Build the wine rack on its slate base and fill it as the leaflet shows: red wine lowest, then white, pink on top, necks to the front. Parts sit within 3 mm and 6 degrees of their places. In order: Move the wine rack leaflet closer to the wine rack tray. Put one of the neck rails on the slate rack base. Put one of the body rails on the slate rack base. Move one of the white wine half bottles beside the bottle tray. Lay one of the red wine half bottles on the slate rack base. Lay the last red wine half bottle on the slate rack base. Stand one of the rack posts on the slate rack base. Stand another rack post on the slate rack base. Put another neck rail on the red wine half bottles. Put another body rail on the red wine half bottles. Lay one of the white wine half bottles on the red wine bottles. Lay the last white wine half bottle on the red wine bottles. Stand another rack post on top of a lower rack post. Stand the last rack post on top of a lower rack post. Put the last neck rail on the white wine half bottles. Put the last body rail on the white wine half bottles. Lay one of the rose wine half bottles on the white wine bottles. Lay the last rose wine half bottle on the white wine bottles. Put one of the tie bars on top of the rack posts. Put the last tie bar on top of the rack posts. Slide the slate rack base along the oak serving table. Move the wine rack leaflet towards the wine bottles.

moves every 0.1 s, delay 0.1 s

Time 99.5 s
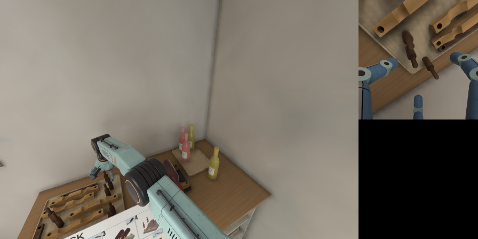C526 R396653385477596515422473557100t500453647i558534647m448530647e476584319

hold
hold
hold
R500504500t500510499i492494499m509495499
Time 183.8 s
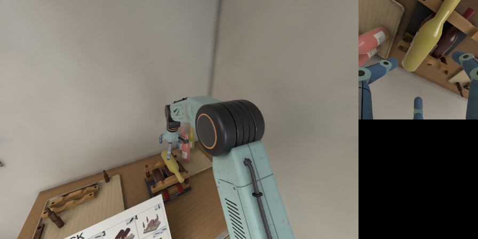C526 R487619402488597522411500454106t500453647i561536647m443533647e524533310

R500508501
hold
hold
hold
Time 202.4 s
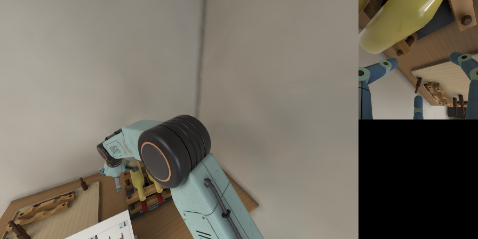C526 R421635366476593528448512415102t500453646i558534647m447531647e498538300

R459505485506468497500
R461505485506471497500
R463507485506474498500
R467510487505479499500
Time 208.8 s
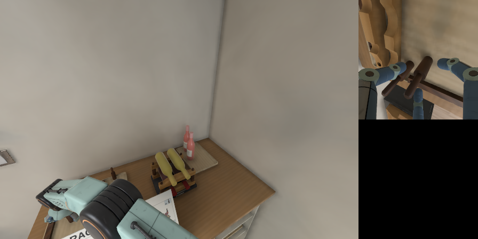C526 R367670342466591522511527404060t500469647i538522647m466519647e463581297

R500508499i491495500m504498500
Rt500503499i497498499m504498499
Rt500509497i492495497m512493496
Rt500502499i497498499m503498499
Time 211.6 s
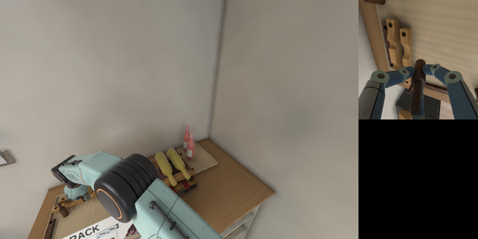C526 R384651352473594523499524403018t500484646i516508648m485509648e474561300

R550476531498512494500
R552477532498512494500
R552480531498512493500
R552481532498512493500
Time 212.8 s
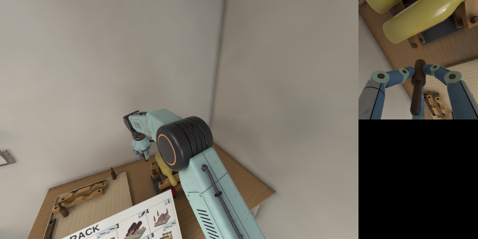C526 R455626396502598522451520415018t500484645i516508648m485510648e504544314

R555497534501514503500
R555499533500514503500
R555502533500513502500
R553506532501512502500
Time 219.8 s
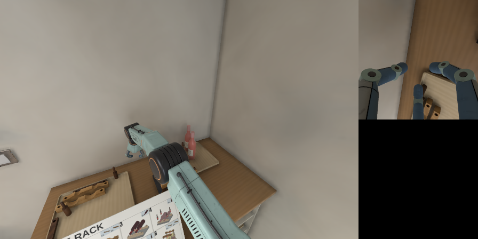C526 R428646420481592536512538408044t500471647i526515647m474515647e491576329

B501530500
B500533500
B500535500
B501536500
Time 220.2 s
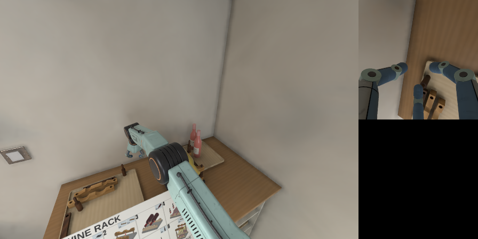C526 R428646421482592536512538408044t500471647i526515647m474515647e493576330

B501534499
B500532499
B500529500
B500525500
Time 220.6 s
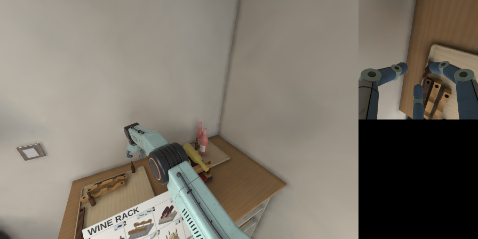C526 R428646421482592536512538408044t500471647i526515647m474515647e492576330

B500520500
B500515500
B501509500
hold
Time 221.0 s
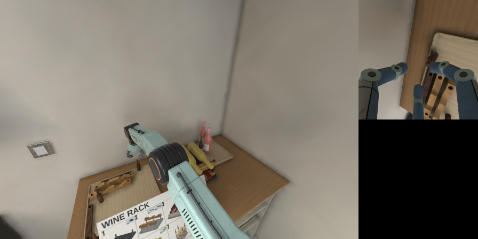C526 R428646421482592536512538408044t500471647i526515647m474515647e492576330

hold
hold
hold
hold
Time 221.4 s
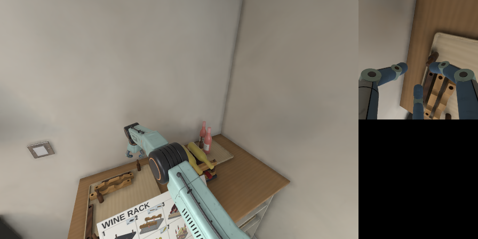C526 R428646421482592536512538408044t500471647i526515647m474515647e491576330

hold
hold
R501497500
R501496500
R501501500
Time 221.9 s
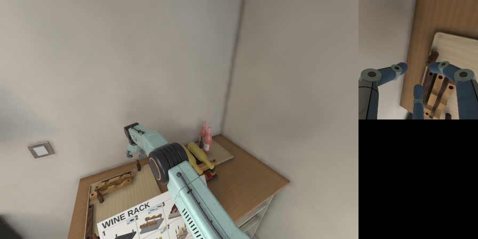C526 R428646421482592536512538408044t500471647i526515647m474515647e491575330

R501509500
R501517500
R500520501
R500516500
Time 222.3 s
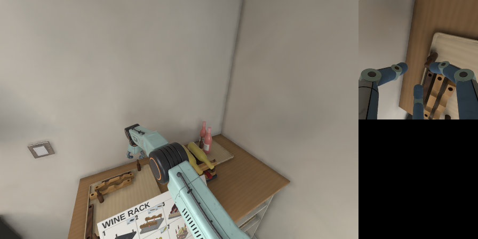C526 R428649421482592536512538408044t500471647i526515647m474515647e491576330

R500510500
R501505500
hold
R500500500
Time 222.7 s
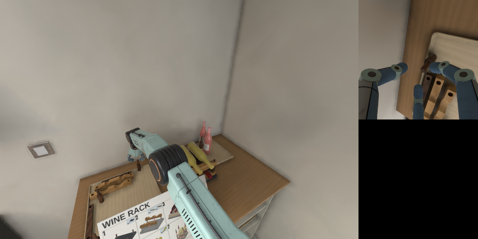C526 R428654421482592536512538408044t500471647i526515647m474515647e491578330

hold
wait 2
R500504500
R500510500
R500520500501500500500
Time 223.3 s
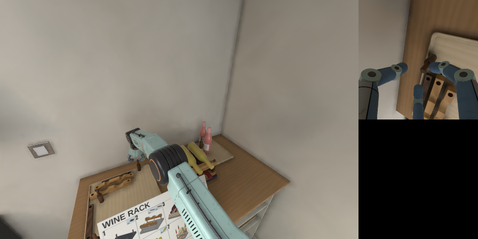C526 R428654421482592536512538408044t500471647i526515647m474515647e491578331

R500527500
R499530500
R499527500
R500521500
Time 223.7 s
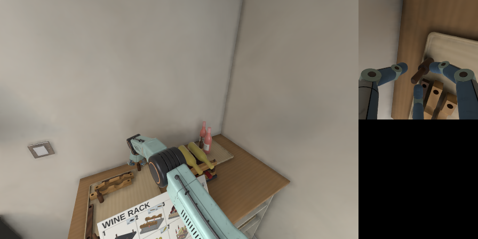C526 R428665421482591536512539409044t500471647i526515647m474515647e490583332

R500517500
R500512500
R500508499
R500503500
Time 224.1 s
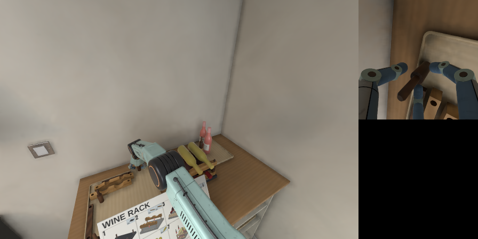C526 R428673421482591537512539409044t500471647i526515647m474515647e489587332

hold
hold
hold
Rt500514500i490494501m509495501
hold
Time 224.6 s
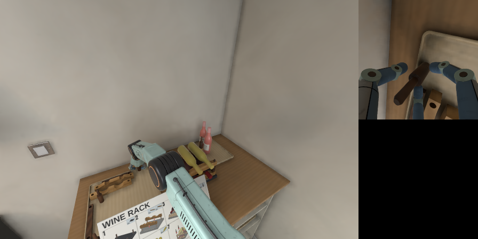C526 R428674421482591537512539409044t500471647i526515647m474515647e489587333

Ri490494500m510494501
Ri493496499m508495499
Ri495497499m506496499
Rt500502499i492496498m510495497
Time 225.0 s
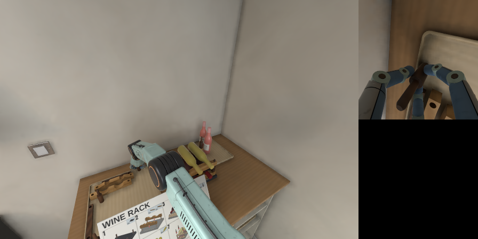C526 R428674421482591537512539409022t500483647i517510648m482510648e489587333

Rt500504498i489495496m513493495
Rt500505498i486494494m516492493
Rt500506497i483494492m519492491
Rt500508496i482494491m519492490
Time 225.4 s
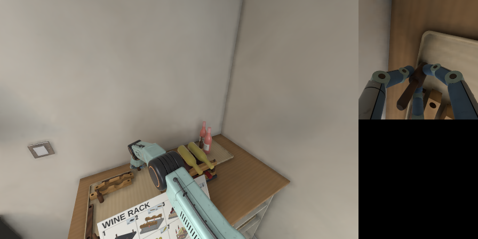C526 R428674421482591537512539409020t500483647i517508648m483508648e489587333

Rt500509495i481495490m520493490
R500500500
R500499500
R500494500
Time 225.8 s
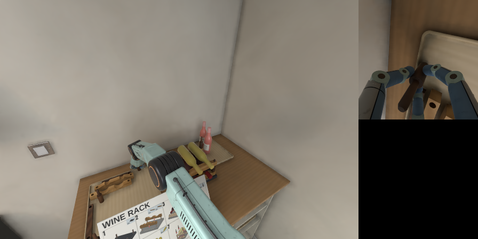C526 R428674421482591536512539409019t500484646i516509648m484509648e489587333

R501487500
R504477500
R511469500499501500500
R525462498498503498500
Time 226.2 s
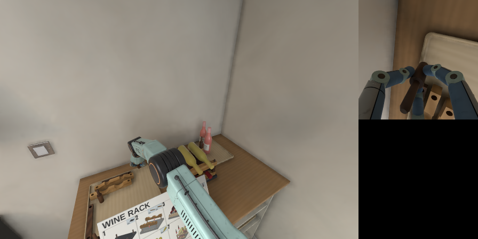C526 R430666421481591537512539409019t500484646i516509648m484509648e490583332

R539459497497504497500
R547461495496504496500
R552464495495505495500
R554467495495505495500
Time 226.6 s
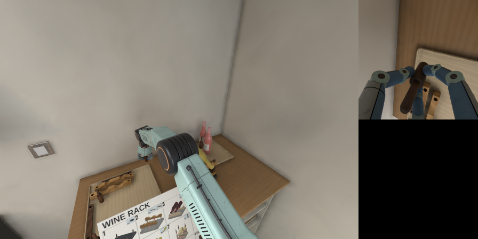C526 R447650419487593534508535407019t500484646i516509648m484509648e498566329

R556469496495506495500
R557472496495507495500
R558475495495507495500
R560477494496507495500
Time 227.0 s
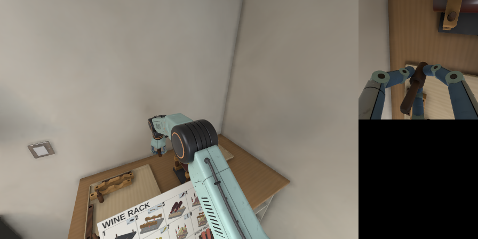C526 R471637417496596528501528404019t500484646i516509648m484509648e510552326

R562479494496507495500
R562481494497509497500
R561484495498511499500
R562487494499512501500
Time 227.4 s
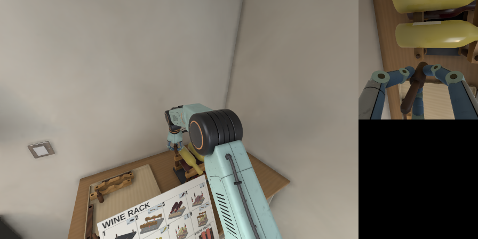C526 R498628414503597524490525404019t500484646i516509648m484509648e521542321

R563490494500513502500
R565493495500514502500
R563497496500514503500
R562501496500515503500
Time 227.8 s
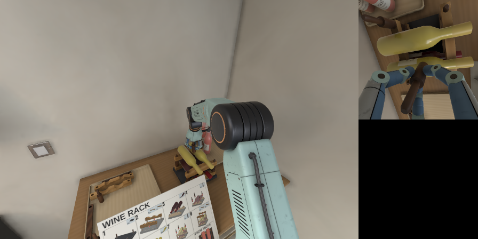C526 R522624412504597524473524407019t500484646i516509648m484509648e533535316

R559505495501514503500
R553510495501513502500
R543514496500511502500
R528519498500507501500
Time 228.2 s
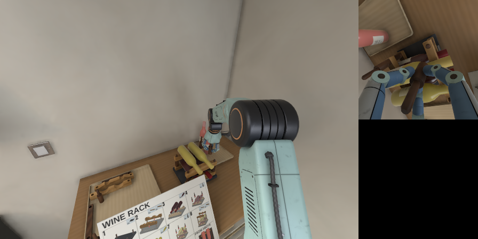C526 R550627410504597524451523416019t500484646i516509647m484509648e542533315

R516522498500504500500
R507518498500502500500
R502511500
R500505500
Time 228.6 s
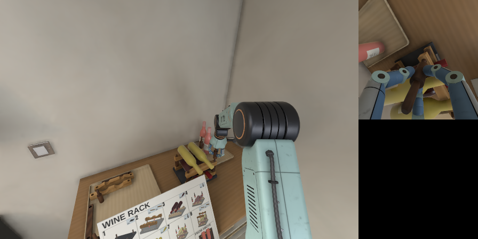C526 R556635409504597523446522419019t500484646i516509647m484509648e546535317

hold
hold
hold
R500501500
R501502501501500501500
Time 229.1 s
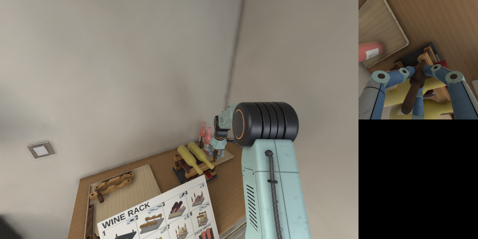C526 R556636409505597523446522419019t500484646i516509647m484509648e546535318

R501503501501500502500
R501504501501500502500
R501504501500500502500
R501505501500500501500
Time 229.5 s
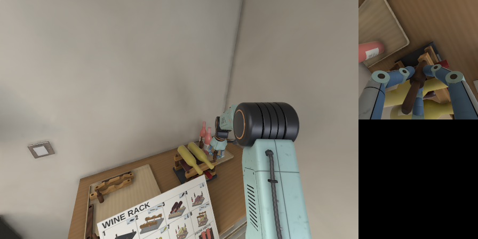C526 R557637410503597525446522419019t500484646i516509647m484509648e547536318

R500506500
R499506500
R499506500
R500506500
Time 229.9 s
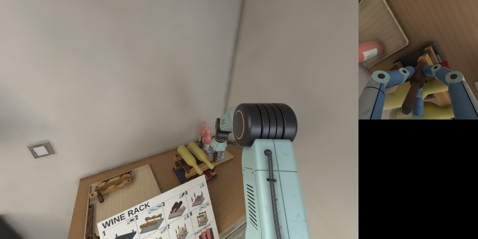C526 R557640410502597525446522419019t500484646i516509647m484509648e547537319

R500505500
R500504500
R500503500
R500502500
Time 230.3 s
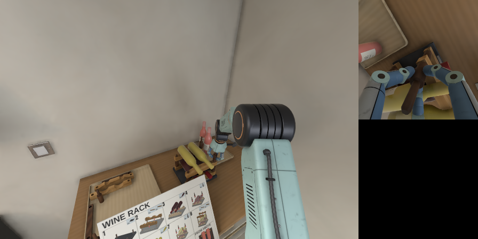C526 R557642410502597525446522419019t500484646i516509647m484509648e547537320

hold
hold
Rt500500501i498499500m502499499
Rt500500501i499500500m501500500
Rt500499500i501501500m499501500
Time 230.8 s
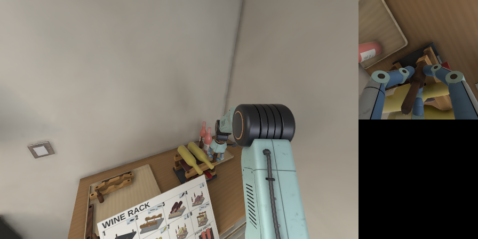C526 R557642410502597525446522419020t500483647i516509648m483509648e547537320

R500500500t500497499i502502499m498502500
R500495500t500494499i505504499m494504499
R500487500t500486500i511507499m489507498
R499477499t500490500i509505499m492505498
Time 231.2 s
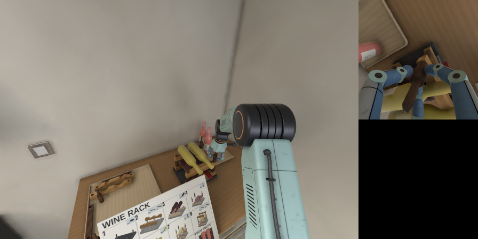C526 R557641410502597524446521419026t500481646i518511647m481510648e547537319

R496470499500499500500i505503499
R485464497500496499500i501500500m499501500
R472463493500493498500
R458471489499489497500m501500500
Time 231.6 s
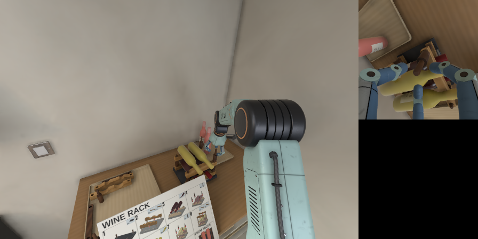C526 R554629409502597525448522418045t500471646i526515646m473515646e545533314

R448481486499486497500
R442490485499484496500
R441495485500484496500
R440499484500483496500
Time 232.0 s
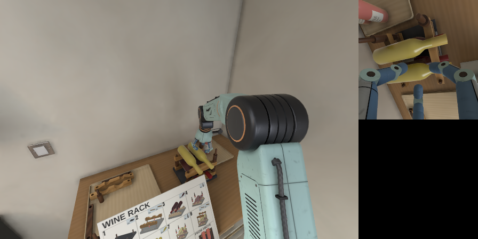C526 R530620403502597525469524408044t500471646i526515647m474515646e538528307

R441503484499483497500
R441505484498485498500
R440506484498488499500
R441507485498492501500
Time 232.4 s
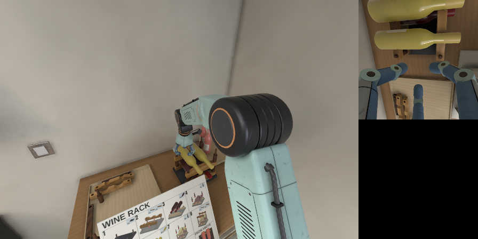C526 R504621396501597524492524403044t500471646i526515647m474515646e529528304

R441508485497496502500
R441509485496498503500
R442509486495499503500
R443509486495499504500
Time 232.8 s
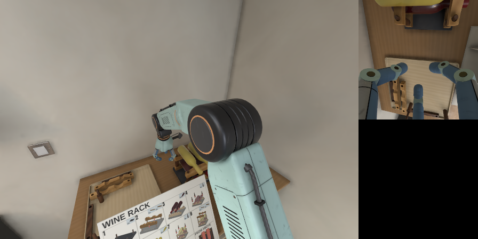C526 R478624389498598519498519402044t500471646i526515647m474515646e520531305

R442510486496499504500
R442510485496500504500
R441511484496501504500
R443513485496501504500
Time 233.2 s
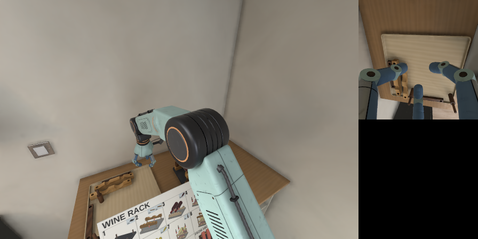C526 R452629382493599513497513401044t500471646i526515647m474515646e508538309

R442514485496501504500
R442515486497499503500
R443515486499496502500
R442517484500493502500
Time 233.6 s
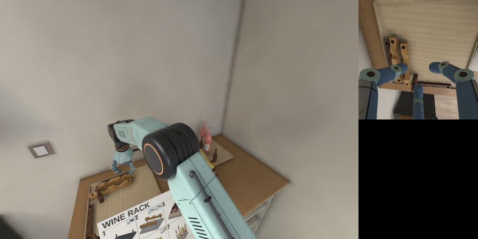C526 R427635375490599508498508400044t500471646i526515647m474515646e495548311

R443518484500492501500
R447519486501492500500
R452519488501493500500
R463518490501495501500
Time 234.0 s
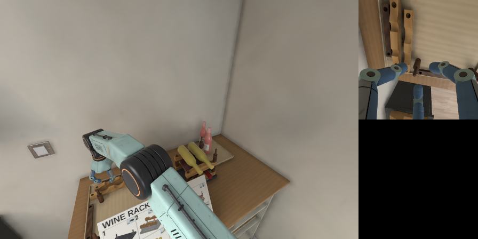C526 R406641369489599507508508401044t500471646i526515647m474515646e480565312

R472518492501496501500
R481517495
R487518497500498500500
R493514499
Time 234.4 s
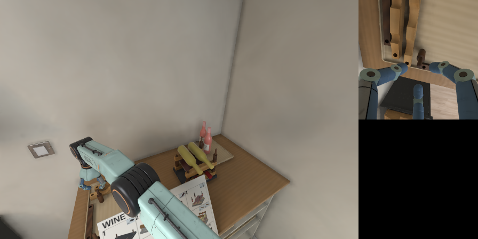C526 R392650366489599507514509401044t500471646i526515647m474515646e471581312

R497510500
R500505500
hold
hold
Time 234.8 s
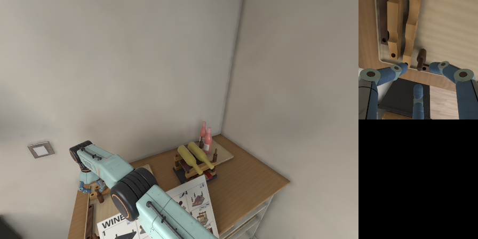C526 R391654365489599507515509402044t500471646i526515647m474515646e469586312

R500504500
R500510500
R500519500
R499526500501500501500
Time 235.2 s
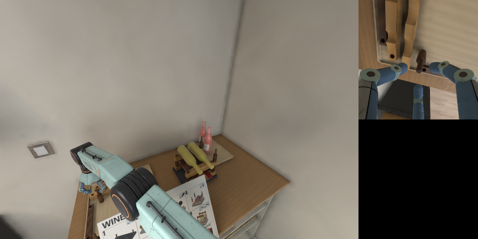C526 R391656365489599507515509402044t500471646i526515647m474515646e469586312

R499529500
R500526500
R500523500
R499517501
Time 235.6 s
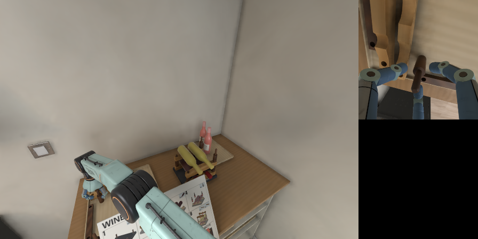C526 R391667365488599508515510402044t500471646i526515647m474515646e469589312

R500511500
R500507500
hold
R500501500
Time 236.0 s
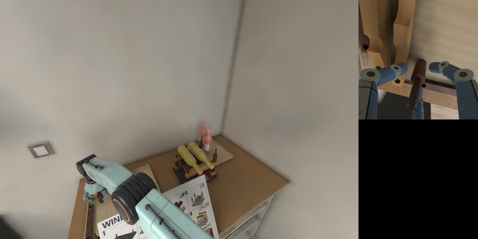C526 R391673365488599508515510402044t500471646i526515647m474515646e468592313

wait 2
Rt500509500i491495500m509495500
Rt500514501i490494501m509495501
Ri490494500m510494500
Rt500507500i492496499m508495500
